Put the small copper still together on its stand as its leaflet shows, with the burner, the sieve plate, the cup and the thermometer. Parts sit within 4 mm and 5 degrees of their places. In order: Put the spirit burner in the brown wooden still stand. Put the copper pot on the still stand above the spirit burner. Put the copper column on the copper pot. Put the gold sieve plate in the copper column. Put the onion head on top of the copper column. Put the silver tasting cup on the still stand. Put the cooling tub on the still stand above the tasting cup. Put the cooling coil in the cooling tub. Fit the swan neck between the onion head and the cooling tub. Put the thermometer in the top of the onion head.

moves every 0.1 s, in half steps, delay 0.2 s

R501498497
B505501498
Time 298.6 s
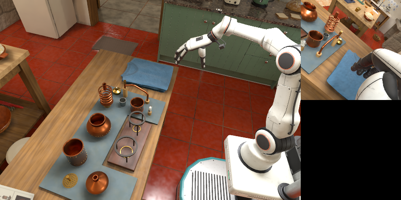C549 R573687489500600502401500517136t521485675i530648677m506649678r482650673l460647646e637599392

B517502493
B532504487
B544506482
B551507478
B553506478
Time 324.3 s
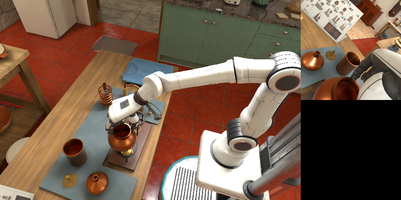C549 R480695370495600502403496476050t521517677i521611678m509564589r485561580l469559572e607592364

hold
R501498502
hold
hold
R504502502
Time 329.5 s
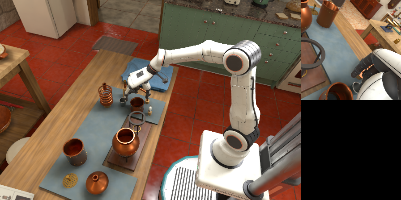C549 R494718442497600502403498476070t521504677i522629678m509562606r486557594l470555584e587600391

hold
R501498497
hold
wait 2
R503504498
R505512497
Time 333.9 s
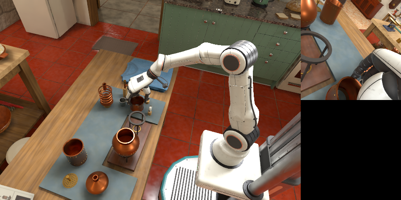C549 R495724441497600502403498475047t521518677i521612678m509561594r486558583l470558575e586601392

hold
Rm500502498r499502499l500501499
hold
R502492499
R502480499
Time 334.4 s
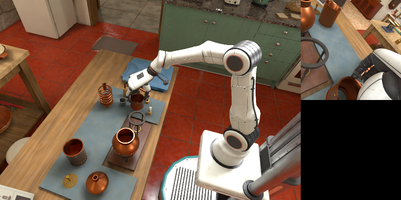C549 R495720441497600502403498475048t521518677i521612678m509563589r486560580l469559573e587600391

R502462496
R501442490
R498422479
R496408462
R492408445
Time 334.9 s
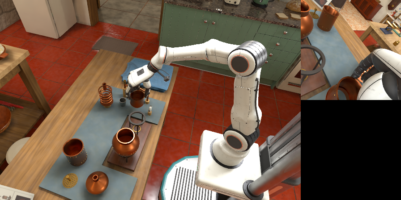C549 R494710439497600502403498475048t521518677i521612678m509564589r485560580l469560572e590598388

R489416433
R487430420
R485440409
R485450402
R487458398
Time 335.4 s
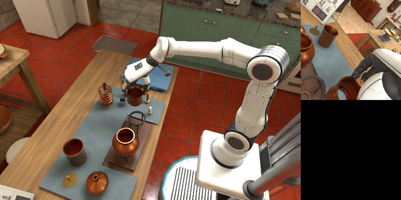C549 R491688422497600502403498475048t521518677i521612678m509564589r485560580l469560572e600593374

R487470395497500499500
R484480395
R483490393
R483494393
R487498398
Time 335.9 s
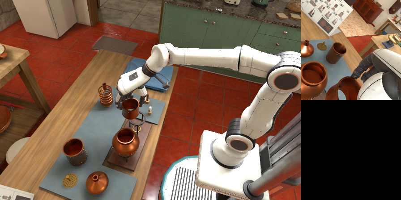C549 R487680393498600502403499475048t521518677i521612678m509564589r485560580l469560572e610592364

R490500413
R493502432
R497502456498500501500
R500500478
hold
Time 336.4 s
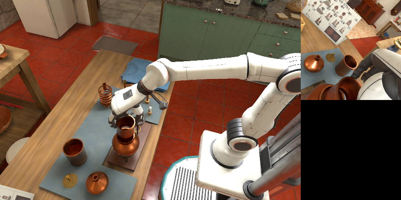C549 R484681369498600502403499475048t521518677i521612678m509564589r485560580l469560572e615592363

R502498499
hold
hold
hold
hold
R502498503
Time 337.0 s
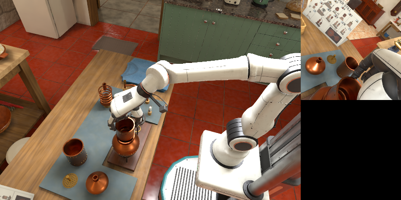C549 R484681367498600502403498475048t521518677i521612678m509564589r485560580l469560572e615592363

hold
R502498503
hold
hold
R501508502
R500518500
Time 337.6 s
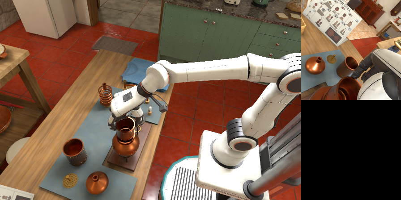C549 R484681368498600502403498475048t521518677i521612678m509564589r485560580l469560572e615592363

R502524499503500501500
R502526499
R503520501
R501514502t503526496r500501499
R499506503
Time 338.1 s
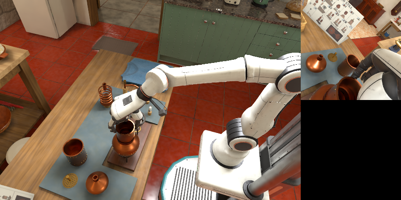C549 R484686368498600503403499475048t521518677i521612678m509564589r485560580l469560572e614592363

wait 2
R503502501t501520498i501481498
R502500499t500507500i500493500
R500498500t500499500i500501500
R501494502t500499500
R504488502t500499500i500502500
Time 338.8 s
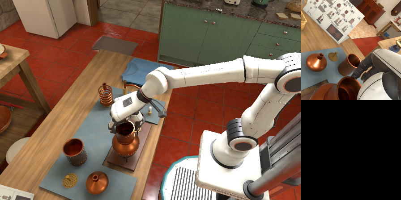C549 R483688368498600503403498475050t522517677i521613678m509564589r486561579l469560572e613592363

R504482502t500498500i500502500
R503472501t500495500i500505500m500499503r500499502l500499502
R502466499t499489500i500512500m500499508
R500470500t499489500i500514500m500497510r500497509l500498506
R500480500t499494500i500508500m500498510r500498506l501497509
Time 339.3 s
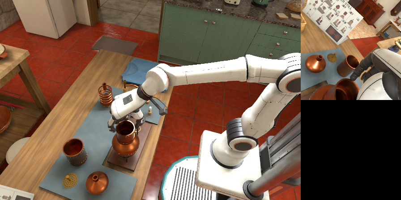C549 R484683368498600503403498475056t522513677i521618678m509563590r486560580l468559573e614592363

R500490500i500501500m500500508
Rt500501500m500501506r500500503l501501504
Rt500501500l501500502
Rr500500503l501500502
R502498499t500502500i500498500r500499505l501498502
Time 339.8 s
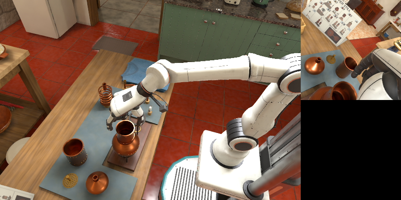C549 R483680368498600503403499475068t521505677i521628678m509562604r486558588l469557582e615592362

R493496493500498500500t500504500i500496500r500499503
R481492486500496500500t500501500i500499500r500500503
R460488476500494500500t500504500i500496500
R439486466498490501500t500505500i500495500m500500499r500501500l500500499
R422490456498488501500t500501500i500499500m500500501r500500501l501500500
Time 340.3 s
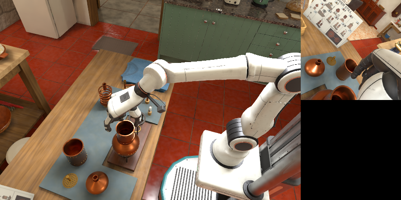C549 R480679365498600503404499473064t521508677i521625678m509562605r486557593l470555584e613592363

R415498453498486501500t500505500i500496500
R410510449498486504500t500509500i500491500l500500501
R410524449498486504500t500511500i500489500
R413538450498486504500t500511500i500488500
R417548452498488504500t500510500i500494500r500500499
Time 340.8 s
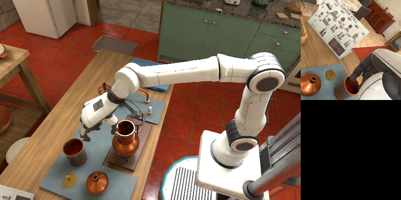C549 R458679352498600502408499462051t522516677i521616678m509562606r486557594l470555585e592594364

R424556455496490505500t500509500i500494500
R432564459496490505500t500509500i500494500
R438572462498490504500t500503500i500494500
R442576464499490506500t500504500i500494500
R439580464497490507500t500504500i500494500
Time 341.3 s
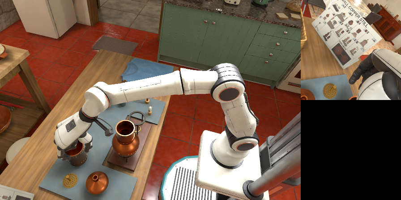C549 R436695339498600501413499451031t521531677i521604678m509562606r486557594l469555585e566605363

R440580468496492505500i500494500
R452578475498494504500t500505500i500494500
R469570482t500505500i500495500
R487548495499498506500t500502499i500497499
R498530501t501509498i501490498m500500497r500500498l501501498
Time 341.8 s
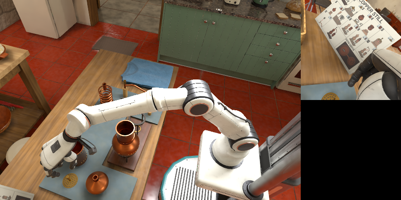C549 R421717330498600500417498444021t521536677i522596678m509562606r486557594l469555585e547621360

R502512503t500502499i500497499m499500500r499500500l501500500
R502504503t500508499i500492499m500500498r500500498l501500498
Rt500511497i501490497m500500495r500500496l500500496
Rt499497501i499504501m500500501r500500501l500500501
Rl500500502
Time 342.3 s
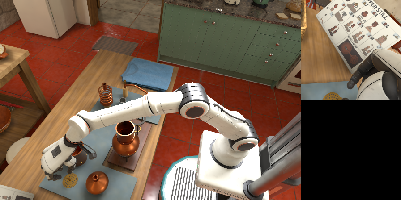C549 R419723329496600500418496443009t522544675i522588677m509561604r486557592l470555584e544624359

Rm500500503r500500503
Rm500500501r500500501
R504496502
hold
hold
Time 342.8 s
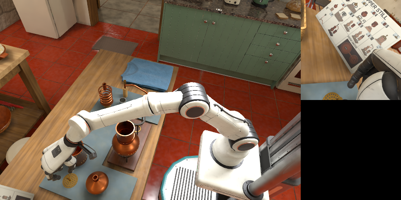C549 R419723329495600500418496443016t521540677i522592678m509562605r486557593l469555585e544624360

hold
R501504502
R502512503
R503524505
R504532507
R505534504
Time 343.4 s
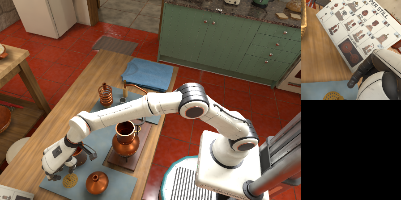C549 R419725330495600500418496443016t521539677i522593678m509562605r486557594l469555585e544624360

R506532501
R504524499
R506516501
R504504502
R502500503
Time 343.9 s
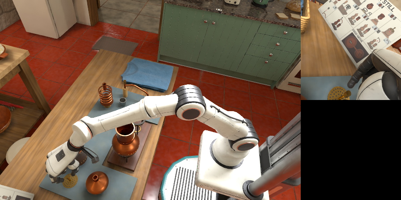C549 R420734330496600500418496443016t521539677i522593678m509562605r486557594l469555585e542627360

hold
Rt501504500i500497500
Rt500506500i500495500
hold
Rt500505500i500495500
Rt500504500i500495500
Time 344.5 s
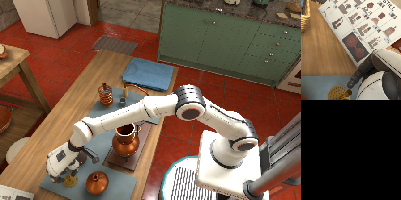C549 R420734330495600500418496443012t521542677i522590678m509561605r486557594l469555585e542627360

Rt500504500i500495500
Rt500504500i501494500
Rt500504500i501495500
Rt500504500
R503498501499500498500t500503499i500496499
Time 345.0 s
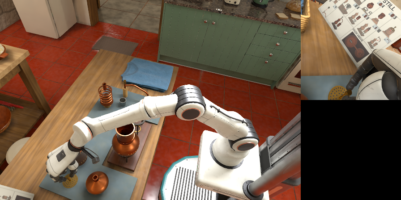C549 R420734330495600500418496443002t521549677i522583678m509561605r486557594l469555585e542627360

Rt501509497i501490496m500500496r500501497l501501497
Rt501514495i502485494m500499495r500500496l501501496
Rr500500496
R501494502t501515495i502485495m500500495r500500496l501501496
R501488502m500500495r500500496
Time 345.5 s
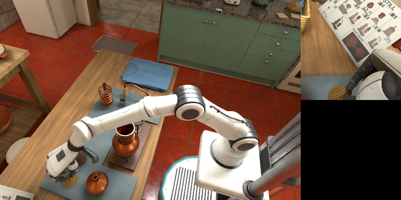C549 R420734330496600499418497444000t521550676i523580678m509561602r486557591l470556582e541628360

R501474502r500501496l501501497
R503460501m500500496r500501496l500501497
R504452499t502514496m500500496r500501496l500501497
R504458499
R502472499m500500496r499501496l500501497
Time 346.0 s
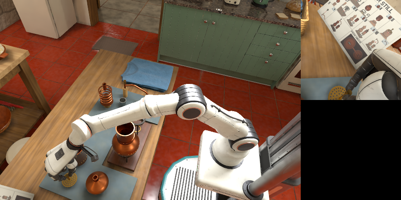C549 R420730330496600499418496444000t521551676i523580678m509561596r486558585l470558577e543626360

hold
Rt501515495m500501497r499502498l500501497
hold
Rm500502498r500502499l500500499
R501486502
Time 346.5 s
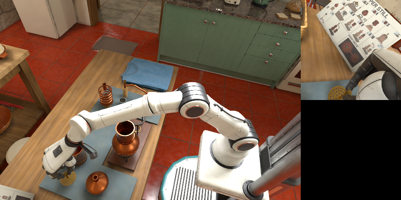C549 R420724330496600499418497444000t522551676i523580678m509562591r486559580l469559573e544624360

R501470502
R505448504
R512430507
R521408510
R530400516
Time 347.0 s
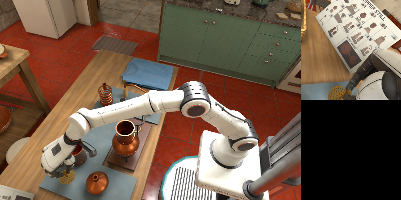C549 R420719330496600499418496444000t521551676i523580678m509564589r486561580l469559572e546622360

R539400522
R548406528
R557414531
R567416535
R573420537501500497500
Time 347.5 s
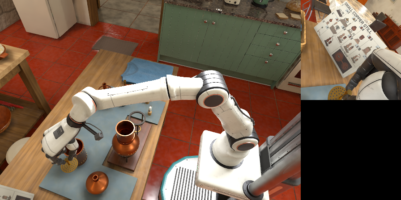C549 R428693335495600499417495444000t521551676i523580678m509564589r486561580l469559572e558610362

R576426541
R576438548
R579450553
R587464557
R593478556
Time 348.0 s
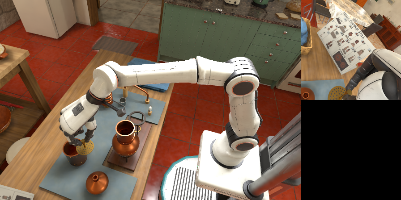C549 R447673345494600499417495444000t521551676i523580678m509564589r486561580l469559572e578599365

R597490558
R596500560
R587512554
R573516545
R552512530
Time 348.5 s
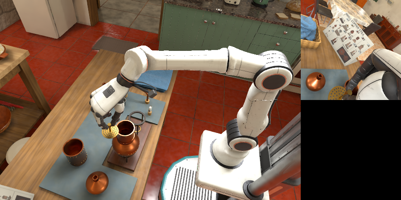C549 R472668361494600499417495444000t521551676i523580678m509564589r486561580l469559572e600593366

R531508518
R516504509
hold
hold
hold
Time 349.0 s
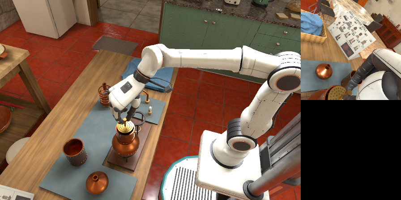C549 R484671369495600499417496444000t521551676i523580678m509564589r486561580l469559572e609592364

hold
R502506499
R501514497
R501526497
R502538499
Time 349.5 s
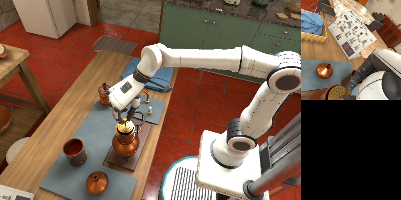C549 R484671369496600500417497444000t521551676i523580678m509564589r486561580l469559572e609592364

R502544499
R503544501
R504540499
R504532499
R502522499
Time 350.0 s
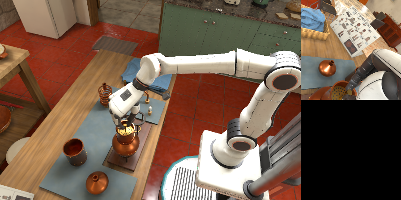C549 R484682368496600500417497444000t521551676i523580678m509564589r486561580l469559572e606592365

R500514500
R501506502
Rt502515496
hold
hold
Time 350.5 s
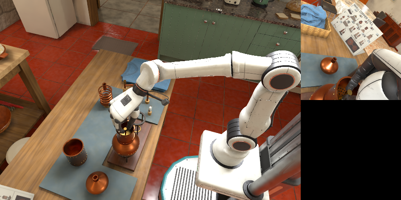C549 R484688368496600500417497444000t521551676i523580678m509564589r486561580l469559572e605592365

R500498500t502511497i502489497
Rt501504499i501496499
R501494502t500499500i500501500
R501492502t500498500
R503488501t500498500i500502500
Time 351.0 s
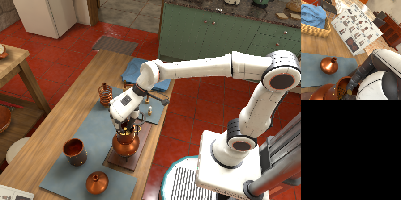C549 R484688368496600500417497444000t522551677i523581679m509564589r486561580l469559572e605592365

R503482501t500498500i500502500
R503472501t500497499i499504499
R502464499m500500502r500499501l500499501
R502468499t500499500i499503500m500498507r500499502l501498505
R502478499m500499505r500497509l501498504
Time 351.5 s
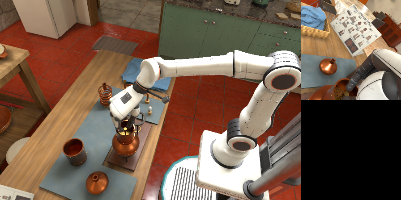C549 R484684368496600500417496444005t521547677i523584678m509564589r486561580l469559572e606592365

R503492501m499499510r500498506l501498508
Rm499500506r500499504l501499505
Rm499501506r500500503
Rm500500503l500500502
Rm500500503r500500503l500500502
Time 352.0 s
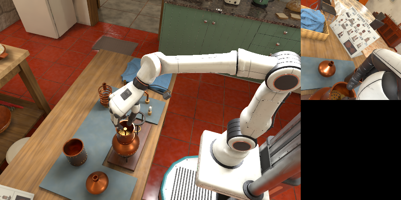C549 R484679368496600500417497444007t521546677i522587678m509562599r486558587l469556580e607592365

Rm500500503r500500503l500500502
Rm500500503r500500503l501500502
R500500500r500500503
Rl501499501
Rm500500501l500499501
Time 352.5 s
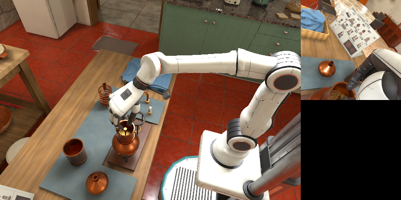C549 R484679368496600500417497444007t521546677i522587678m509562604r486558592l469556583e607592365

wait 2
R503488501
R499478498t500499500i500501500l501500500
R489474483
R475480464t500498500i500502500
R458498441t500497500i499503500
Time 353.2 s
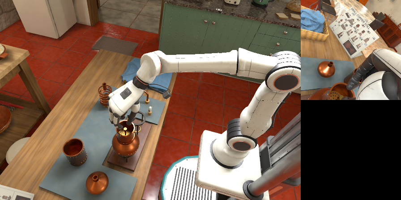C549 R483677368496600500417496444007t521546677i522587678m509562605r486558593l469555584e608592364

R446518423t500498500
R442536414t500496500i499504500
R443550415t500498500i500502500
R449564428t500496500i500504500
R453576438t500499500i500502500
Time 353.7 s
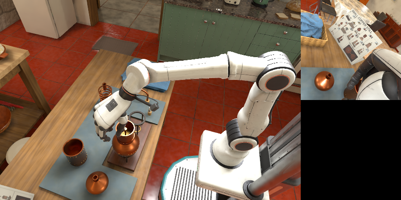C549 R471679350497600500417498444012t521543677i522590678m509562606r486558593l470555584e598593365

R460580445t500496500i499505500
R465578449t500498500i499502500
R469572454t501497500i500504500
R472564459i500502500
R480544470t500498500i500503500
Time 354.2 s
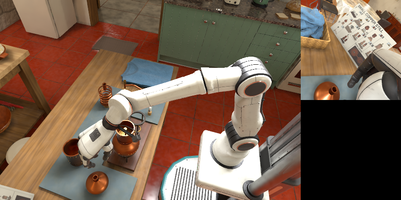C549 R458699333498600500418498443019t521538677i521594678m509562606r486558593l470555584e581598362

R490528482
R498508494
hold
R501498502
hold
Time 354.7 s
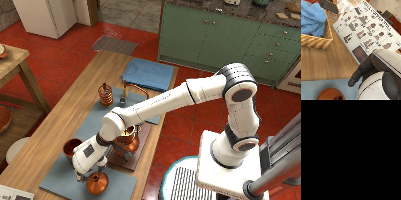C549 R453711325497600500417497444022t521536677i522597678m509562606r486558593l470555584e573601359

hold
R504498502
hold
R505496504
hold
hold
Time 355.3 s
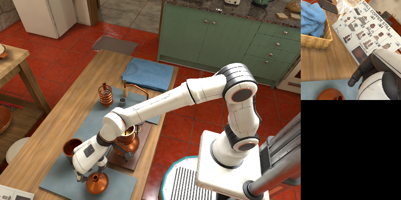C549 R453711325496600500417497444022t521536677i522597678m509562606r486558593l470555584e573601359

hold
R503506501
R502514503
R503524505
R504530507499500503500
R503534505
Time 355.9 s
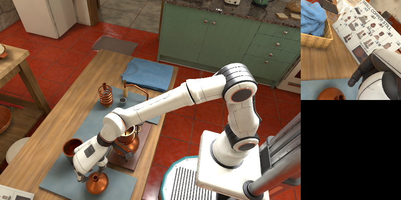C549 R453712325496600500417497444022t521536677i522597678m509562606r486558593l470555584e572602359

R502530503
R504524502
R504516502
R504506502
hold
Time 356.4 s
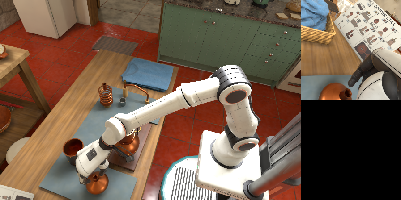C549 R454721326496600500418496444022t521536677i522597678m509562606r486558593l470555584e569603359

hold
hold
Rt500506500i500495500
hold
Ri500495500
Rt500504500i500495500
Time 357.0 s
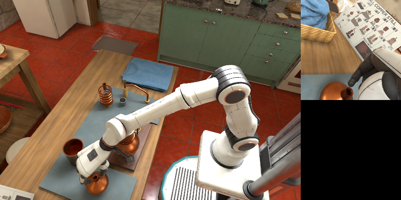C549 R454722326495600500417496444021t521537677i522596678m509562606r486558593l470555584e568604359

Rt500504500i500495500
Rt500504500i500494500
Rt500504500i500494500
Rt500504500i501494500
Rt500503499i501495499
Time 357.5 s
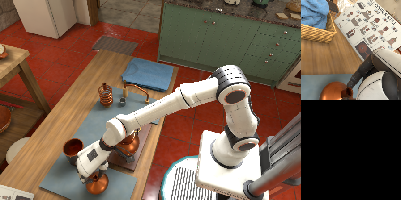C549 R454722326495600500417496444009t521545677i522588678m509562606r486558593l470555584e569603359

Rt501513496i502487495m500500496r500500497l500501497
Rt502521493i503478492m500499495r500500496l501500496
Rt502525492i504477491r500500496l501501496
Ri504476491m500500495r500500496l501501496
R503494501m500500495r500500496
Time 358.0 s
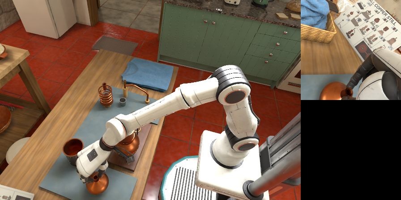C549 R454722326495600500417496444005t522547676i522584678m509562603r486558591l470556582e568604359

R502484499r500501496l500501497
R501466497t503525491m500500496r500501496l500501497
R499454498m500500496r499501496l500501497
R500452500
R501466502t503524492m500500496r499501496l500501497
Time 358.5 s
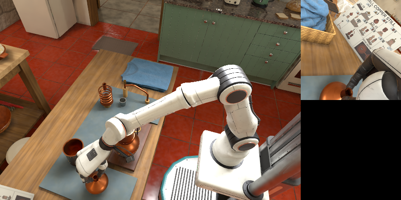C549 R454719326495600499417496444005t521547676i522584678m509562596r486558585l470557577e570603359

R501482502
Rm500501497r500502498l500501498
hold
Rm500502498r500502499
R504490502
